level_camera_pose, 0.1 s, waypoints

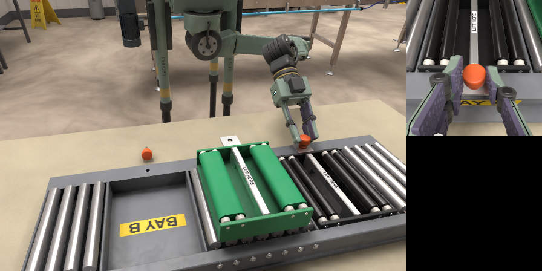R 247 401 564, 17 57 -80, -98 0 -21, 27. Base. Camera 1307, 0 58 81, 100 -1 0
R562600391517557420402500479027 B500500500

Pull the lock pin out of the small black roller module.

R562597391517558420402500479016
